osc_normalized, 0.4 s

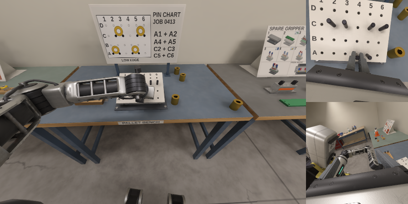R 379 -107 520, -31 94 -16, 95 28 -15, 110. L 514 97 95, 66 5 -75, 0 -100 -6, 11. Base. Head 6 44. Camera 122 9 434, 71 7 -70, 10 -99 0

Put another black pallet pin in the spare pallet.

[0.000, 0.000, 0.000, 0.000, 0.000, 0.000, -1.00, 0.024, 0.001, -0.057, 0.000, 0.000, 0.000, 1.00, 0.000, 0.000, 0.000, 0.000, 0.000]
